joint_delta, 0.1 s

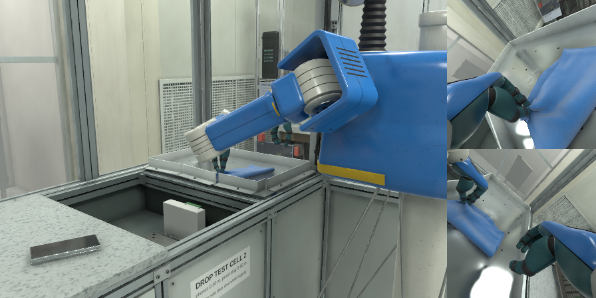R joints 9 20 2 139 9 -109 22, 466 -264 118, 5 -1 -100, 98 -21 5, 30, tips 15 24 124, 21 69 125, 4 70 125. L joints 59 23 -61 85 37 -65 43, 611 -73 28, 0 1 -100, -88 47 0, 0, tips 12 -34 124, 21 -47 124, 3 -46 125. Torso joints 568. Base. Camera -297 1019 418, 62 -75 -21, -77 -63 -1

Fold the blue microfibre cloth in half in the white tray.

R500500500500500500500501t500500501i500500500m500500500 L500500500500500500500509t503505499i500482501m500480501 B500500500
